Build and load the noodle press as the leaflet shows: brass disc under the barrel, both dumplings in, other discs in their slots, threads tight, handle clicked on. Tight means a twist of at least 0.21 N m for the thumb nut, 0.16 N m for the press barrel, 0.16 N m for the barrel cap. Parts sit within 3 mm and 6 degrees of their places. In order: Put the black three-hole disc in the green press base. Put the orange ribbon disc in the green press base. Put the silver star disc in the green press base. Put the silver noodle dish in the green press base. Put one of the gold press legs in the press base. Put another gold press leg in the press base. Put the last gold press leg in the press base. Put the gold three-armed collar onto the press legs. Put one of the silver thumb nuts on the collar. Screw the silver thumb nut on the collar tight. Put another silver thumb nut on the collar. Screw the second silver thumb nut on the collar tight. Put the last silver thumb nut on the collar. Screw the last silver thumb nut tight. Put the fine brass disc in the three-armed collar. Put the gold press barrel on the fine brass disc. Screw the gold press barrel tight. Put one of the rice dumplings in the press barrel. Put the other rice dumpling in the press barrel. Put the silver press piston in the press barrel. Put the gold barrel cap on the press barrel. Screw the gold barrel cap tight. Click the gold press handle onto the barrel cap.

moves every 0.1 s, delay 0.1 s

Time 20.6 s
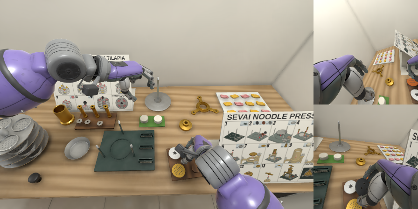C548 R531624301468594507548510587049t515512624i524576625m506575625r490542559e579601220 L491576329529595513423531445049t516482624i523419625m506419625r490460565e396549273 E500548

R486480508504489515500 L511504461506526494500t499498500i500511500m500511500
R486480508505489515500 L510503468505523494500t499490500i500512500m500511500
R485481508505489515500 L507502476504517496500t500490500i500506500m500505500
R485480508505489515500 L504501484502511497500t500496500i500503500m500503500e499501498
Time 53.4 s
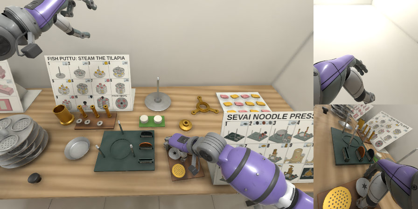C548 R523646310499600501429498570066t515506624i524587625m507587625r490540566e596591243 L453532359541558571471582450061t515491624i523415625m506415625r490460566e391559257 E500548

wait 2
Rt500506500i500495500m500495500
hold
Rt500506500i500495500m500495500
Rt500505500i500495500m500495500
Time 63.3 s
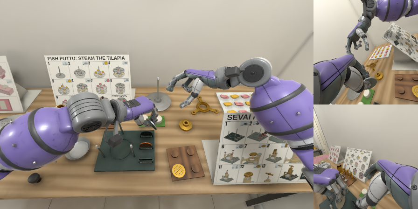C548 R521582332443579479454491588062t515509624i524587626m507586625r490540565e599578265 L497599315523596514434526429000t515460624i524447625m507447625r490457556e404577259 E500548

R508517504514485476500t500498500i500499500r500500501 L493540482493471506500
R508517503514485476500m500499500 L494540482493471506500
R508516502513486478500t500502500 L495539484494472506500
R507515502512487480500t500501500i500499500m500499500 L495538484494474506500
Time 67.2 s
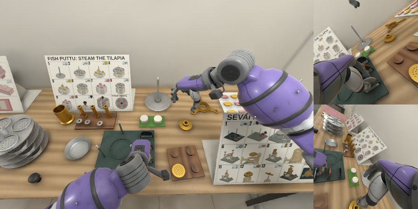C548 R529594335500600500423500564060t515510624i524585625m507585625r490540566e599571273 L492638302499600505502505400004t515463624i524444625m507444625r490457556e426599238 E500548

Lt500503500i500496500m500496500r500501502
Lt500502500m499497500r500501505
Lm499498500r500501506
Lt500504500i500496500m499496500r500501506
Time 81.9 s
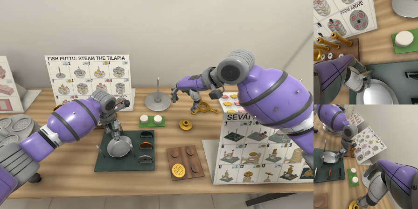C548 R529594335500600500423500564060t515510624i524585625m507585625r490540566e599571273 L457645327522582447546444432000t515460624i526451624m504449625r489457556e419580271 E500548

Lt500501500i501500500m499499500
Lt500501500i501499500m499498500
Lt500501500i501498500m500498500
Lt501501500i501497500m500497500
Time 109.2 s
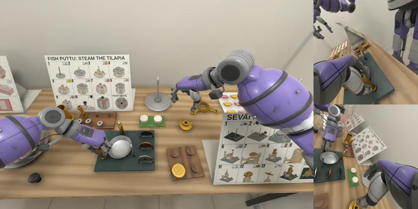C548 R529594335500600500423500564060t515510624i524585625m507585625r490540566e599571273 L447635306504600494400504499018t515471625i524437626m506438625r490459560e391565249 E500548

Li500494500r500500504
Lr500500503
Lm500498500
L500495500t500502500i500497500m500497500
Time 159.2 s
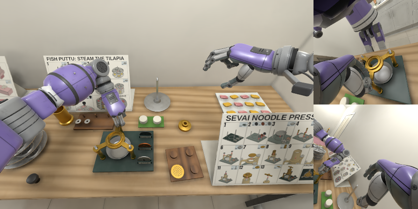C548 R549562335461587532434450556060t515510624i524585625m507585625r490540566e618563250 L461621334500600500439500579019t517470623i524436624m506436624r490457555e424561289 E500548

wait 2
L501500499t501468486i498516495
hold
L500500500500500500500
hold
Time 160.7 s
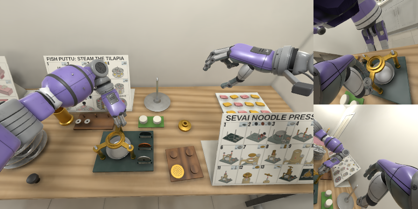C548 R549563335461587532434450556060t515510624i524585625m507585625r490540566e618563249 L461622334499600500429500570026t516475624i523434625m506434625r490457555e421562287 E500548

L499500499500442499500i500495501m500494501r500501505
L500499499500440499500t499504500r500501505
L500499499500441499500t500501501r500501506
L500499499500443499500r500501505e478510462
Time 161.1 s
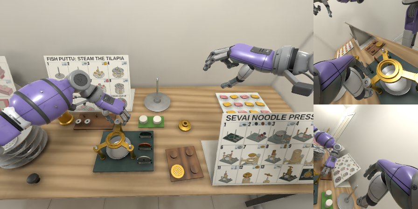C548 R549562335461586532434450556060t515510624i524585625m507585625r490540566e618563250 L461622334499600500400499496037t515479624i523427625m506428626r490458560e405566272 E500548

L501499499501447499500r500501504e494525464
L501500499501445500500e509538465
L500500500501442500500
L499500501501441500500r500500501e527536483
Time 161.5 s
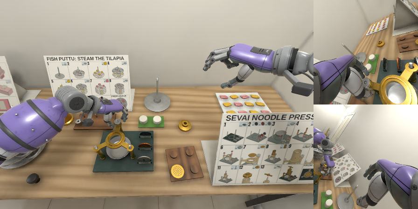C548 R549562335461587532434450556060t515510624i524585625m507585625r490540566e618563250 L462622333500600499441499419037t515479625i523427626m506427626r490460565e403578255 E500548

L499499502501441500500
L499499501501442501500
L499499501500441501500
L500500500500440501500
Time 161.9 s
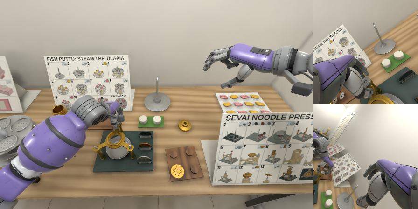C548 R549563335461587532434450556060t515510624i524585625m507585625r490540566e618563250 L461622334501600499510499400037t515479625i523427626m506427626r490460566e415589253 E500548

L500500500500442502500t500497500i500502500m501502500e558515520
L501500499500460502500t500494500i500508500m501508500
L500499500500483502500i500505500m500506500
Lt499495500i500506500m500506500
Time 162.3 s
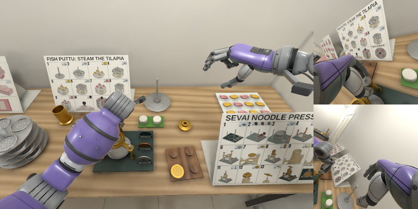C548 R549563335461587532434450556060t515510624i524585625m507585625r490540566e618563250 L461622333501600500576499435029t516475625i523432626m507431626r490460566e436596260 E500548

L499500499500502500500t499495500i500501500m500500499
L500500499500520500500t500497499i500502499m500503499
L500500500500541500500t501484495i499509497m499510496r500500498
L500500500500554500500t503472489i498516495m499517494r500500497e445484484
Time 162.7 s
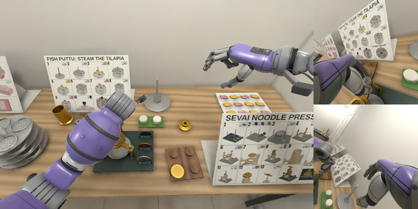C548 R549563335461587532434450556060t515510624i524585625m507585625r490540566e618563250 L461622334500600500569500428024t515472625i524433626m507433626r490460566e434596258 E500548

L500500499500558499500t504465484i498519493m499518491r500500497
L501500499500559499500m500517492r500500497
L501500500500559499500m500518492r500500497
L501500500500558499500t502468486i496517495r500500497
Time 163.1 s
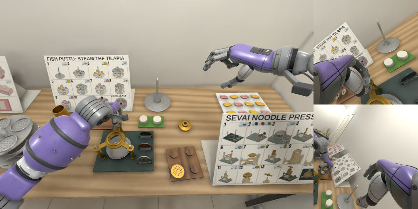C548 R549562335461587532434450556060t515510624i524585625m507585625r490540566e618563250 L461622333499600499497499400018t516469624i525437625m506435625r490459563e412587253 E500548

L501500499500556498500t502470487i496515495m499516493r500500497
L502500499500554498500t502472489i497513496m499514495r500499497e482464524
L501500500499553499500t502476490i498511496m500512495r500499497e493469530
L500500500499553499500t502478492i499509497m501511496
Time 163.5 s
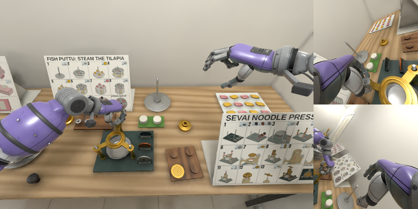C548 R549563335461587532434450556060t515510624i524585625m507585625r490540566e618563250 L461622333499600500424499435019t515470624i523437625m505436625r490459559e400572259 E500548

L501500500500556499500t501480493m501510496r500499498
L502500500500559499500
L502500500499558500500t500479493r500499499
L502500499499559500500t500477492i498510497
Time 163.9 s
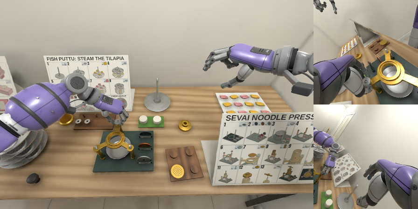C548 R549562335462587532434450556060t515510624i524585625m507585625r490540566e618563250 L461622334500600500401500517019t516471624i524437625m506436625r490458556e411567277 E500548

L502500499499560500500t501475491i498511496m500511495
L503500499499547500500m500511496
L503500499499524501500
Lt500474491
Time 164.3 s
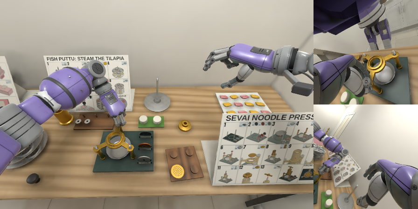C548 R549563335462587532434450556060t515510624i524585625m507585625r490540566e618563249 L461622334501600500437501577019t517471624i525437625m507436625r490457555e425563288 E500548

hold
hold
L500500500500500500500
Lt499475491
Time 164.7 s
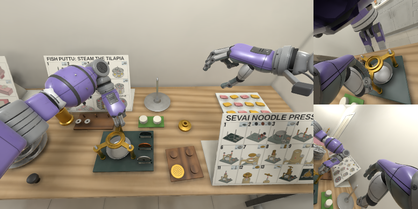C548 R549562335461587532434450556060t515510624i524585625m507585625r490540566e618563250 L461622334500600500439500579019t517471624i525437625m507436625r490457555e425563289 E500548

hold
hold
L502500499t499485495i498507498m500507497
L503500498t500497500i500501500m500501500
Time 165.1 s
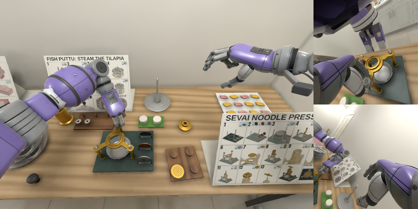C548 R549562335461587532434450556060t515510624i524585625m507585625r490540566e618563250 L461622334501600500439500579019t516470624i525437625m507436625r490457555e425563289 E500548

L503500498500499501500t500501500i500499500m500499500
L502500499500495501500i500498500m500498500
L501500499500476500500t500500499i500497500m500497500
L500501499500455500500t500500499i500497500m500497500
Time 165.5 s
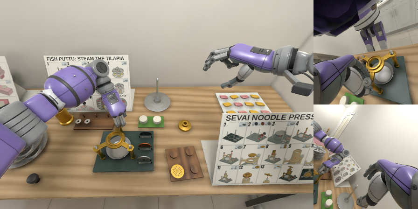C548 R549563335461587532434450556060t515510624i524585625m507585625r490540566e618563249 L461622334500600500429500570026t517475625i525435625m507434625r490457555e422565286 E500548

L499501499499444500500t499505499i500493500m500493500r500501503
L499500499500442499500t499505500r500502506e458509459
L500499500500441499500i499496500r500502508
L499500499500440500500t499501500i499498500
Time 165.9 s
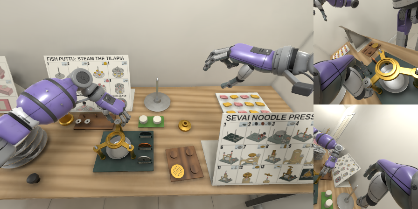C548 R549562335461586532434450556060t515510624i524585625m507585625r490540566e618563250 L461622334499600500400499507037t516480624i525428625m507428625r490459560e410569275 E500548

L500500499500441499500r500500504e479512460
L502499499501442499500t500499500r500500502e497529460
L501500500501441500500e512538464
L500500500501441500500r500500501
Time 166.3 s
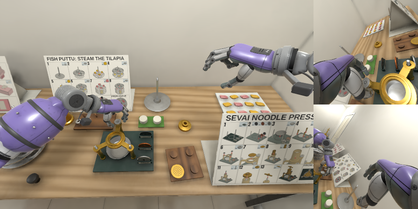C548 R549563335461587532434450556060t515510624i524585625m507585625r490540566e618563250 L462622333500600499428499431038t515480624i524427625m507427625r490460565e402574259 E500548

L499499501501441500500
L499500501501440501500
L499500501501440501500
L500500500500441501500
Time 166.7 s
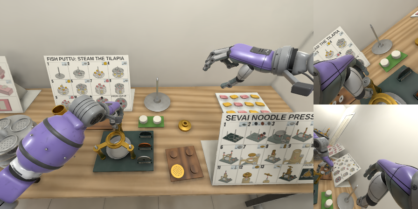C548 R549563335461587532434450556060t515510624i524585625m507585625r490540566e618563250 L461622334501600500514499401037t515479624i524427625m507427625r490459566e418591252 E500548

L500500500500441501500
L501499500500444502500t500498500i500501500m500503500
L501499500500465502500t500493500i500507500m500508500
Lt500492500i500508500
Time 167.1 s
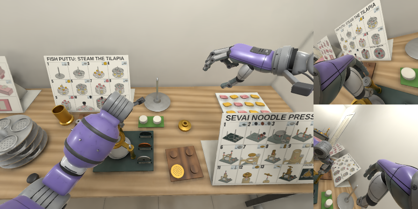C548 R549563335461587532434450556060t515510624i524585625m507585625r490540566e618563250 L461622334501600500573499432035t515478624i524428625m507429625r490459566e436597257 E500548

Lt500492499i499503500m499503499r500500499
L500500499500505501500t501482494i499506498m499508496r500500497
L500500500500524500500t503472488i498512495m499513493
L500500500500545500500t503471487i498514495m500515493r500500497e453492486
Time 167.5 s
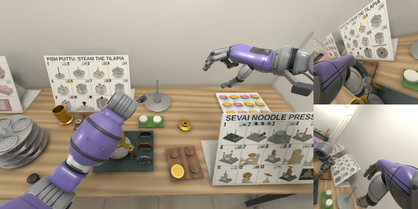C548 R549563335461587532434450556060t515510624i524585625m507585625r490540566e618563250 L461622334500600500572500431021t516469623i523433625m506433625r490459564e439597258 E500548

L500499500500555500500t503470487i498516495m500517493r500500497
L500499500500558500500
L501499501500558499500r500500497
L501500500500558499500m499516494
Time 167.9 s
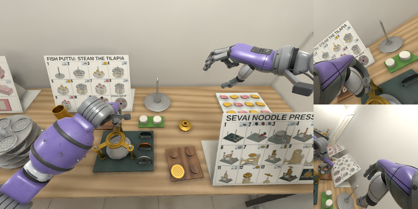C548 R549562335461587532434450556060t515510624i524585625m507585625r490540566e619563250 L461622333499600499503500400019t516469623i523435624m506434624r490459561e419592252 E500548

L501500500500558498500t502469486r500499497
L501500500500556498500
L501500500499555499500
L502500500499554499500r500499498
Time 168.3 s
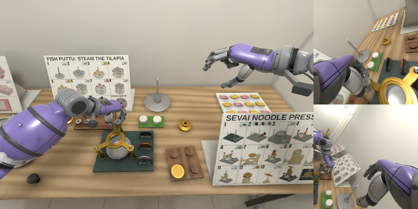C548 R549562335461587532434450556060t515510624i524585625m507585625r490540566e619563250 L461622333499600500428499430019t515469623i523435624m505435624r490458557e403578255 E500548

L502500500500556499500
L502500500500558499500
L503500500499559499500
L503500499499558500500
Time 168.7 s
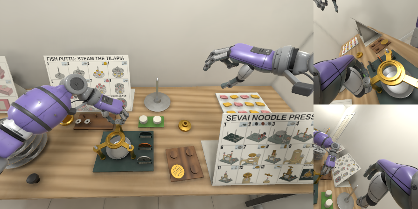C548 R549562335462587532434450556060t515510624i524585625m507585625r490540566e619563250 L461622334500600501400500503019t516470623i523435624m505436624r490458556e408573268 E500548

L503500499499560500500
L503500499499558500500
L503500498499540501500
L503500498499518501500
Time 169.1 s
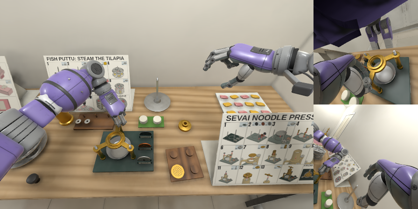C548 R549562335462587532434450556060t515510624i524585625m507585625r490540566e618563249 L461622334501600500433501574019t517470623i523436624m505436624r490458556e423567285 E500548

Lt500467485m500513494r500499500
hold
L500500500500500500500
hold
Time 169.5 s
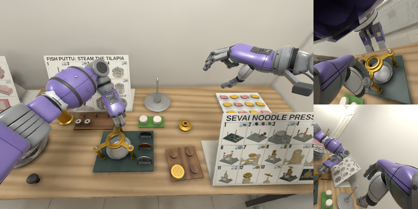C548 R549562335461587532434450556060t515510624i524585625m507585625r490540566e619563249 L461622334501600500439500579019t517470623i523435624m505436624r490457556e426565288 E500548

Lt499468486
L501500499
L500500500500500500500
hold
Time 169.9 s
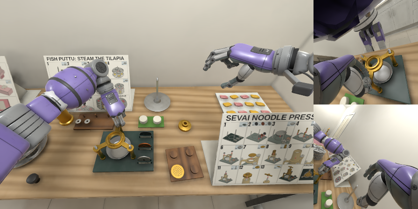C548 R549562335461587532434450556060t515510624i524585625m507585625r490540566e618563250 L461622334501600501439500579019t516469623i523435624m505435624r490457556e426565288 E500548

hold
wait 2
L502500499499500501500t499482494i499509498m500509497
L504500498t500498500i500501500m500501500
L504500498499499501500t500501500i500499500m500499500
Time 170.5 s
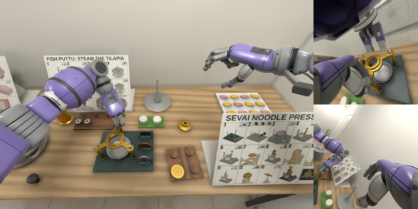C548 R549562335461587532434450556060t515510624i524585625m507585625r490540566e618563250 L461622334501600501439500579020t515469623i523435625m505435625r490457556e426565288 E500548

L503500498499495501500t500500499i500498500m500498500
L502501498499476501500t499500499i500497500m500497500
L501501499500456501500t499500499i500497500m500497500
L499501498500445500500t499504500i500494500m500495500r500501503
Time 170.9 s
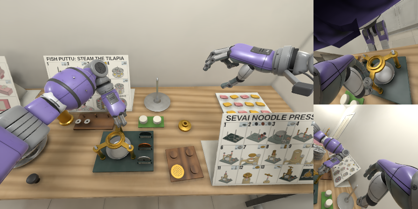C548 R549562335461587532434450556060t515510624i524585625m507585625r490540566e618563249 L461622334500600500422500563028t515475624i523432625m505432625r490457556e420569282 E500548

L499500498500442500500t501505500r500501505
L499500499500441500500t501505501i500497501m501497501r500501505e463511456
L500500500500441499500t500502501r500501505
L500501499500442499500m501499500r500501505
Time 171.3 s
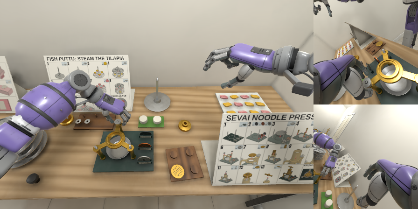C548 R549562335461586532434450556060t515510624i524585625m507585625r490540566e618563250 L461622334499600500400499496037t515480624i523427625m506428625r490458560e409573269 E500548

L500500499500444499500t500499500r500502504e491515465
L500499499501445500500e504523469
L500500499501444500500
L500500500501443500500
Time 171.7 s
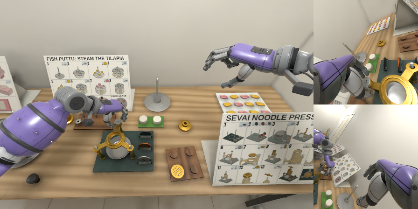C548 R549562335461587532434450556060t515510624i524585625m507585625r490540566e618563250 L461622333500600499434499425037t515480624i523427626m507427625r490460566e404579255 E500548

L500500501500441500500
L500500501500440501500
L500500500500441502500
L500500500500442502500
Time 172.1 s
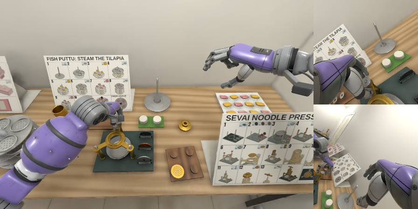C548 R549562335461587532434450556060t515510624i524585625m507585625r490540566e618563250 L461622334501600499521499402037t515479624i523427626m507427625r490460566e424594253 E500548

L500500500500443501500t500499500i500503500m500501500
L501499499500460501500t500493500i500508500m500507500
L501500499500482502500t500489500i500506500m500511500
L499500499500496502500t500496500i500506500m500505500
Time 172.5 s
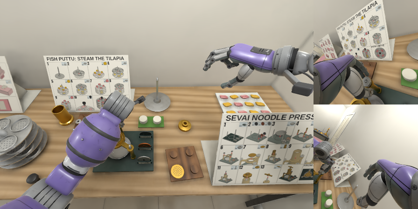C548 R549562335461587532434450556060t515510624i524585625m507585625r490540566e618563249 L461622333501600500576499435029t515475624i523432626m507431625r490460566e440598258 E500548

L500500499500502501500t500496500i500501500m500499500
L500500499500520500500t501491497i500506498m499506498
L500500500500542500500t502478493i499512496m499512495r500500497e457494485
L499500499500555500500t502474490i498515495m499516494
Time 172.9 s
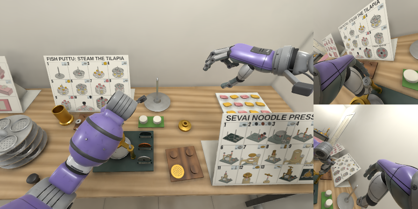C548 R549562335461587532434450556060t515510624i524585625m507585625r490540566e618563249 L461622333500600500570500428022t515471624i524434626m506433625r490460566e438598256 E500548

L500500499500559500500t502471488i497515495m500516493r500500497
L500500500500559499500t502468486i497517494m500517493r500500497
L501500500500559499500t503467485i497518494m500518492
L500500499500559499500t502467485i498517494m499517492r500500497
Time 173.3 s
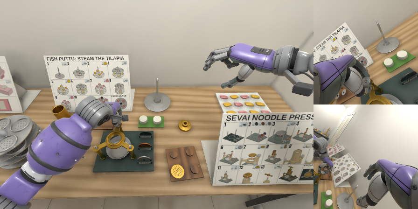C548 R549562335461586532434450556060t515510624i524585625m507585625r490540566e618563250 L461622333499600500496499400019t516470624i523436625m506435625r490460562e416590251 E500548

L500500500500559499500t502469487i498515495m499516493r500499497
L500500500499556498500t502472488i498514495
L500500500499555499500t502474490i498512496m500514495r500499498
L501500501500556499500t502477491i498510496m500513495r500499498
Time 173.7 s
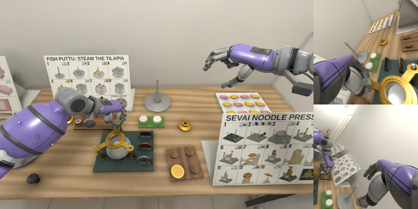C548 R549562335461587532434450556060t515510624i524585625m507585625r490540566e618563250 L461622333499600499418499443019t515470624i524437625m506435625r490459558e404575260 E500548

L501500501500558499500t502478492i498509497m500512496
L501500500500558499500t501478492m499511496r500499499
L502500500500560500500t501475491i499510497r500498499
L502500500499559500500t501474490i499511497m499512495
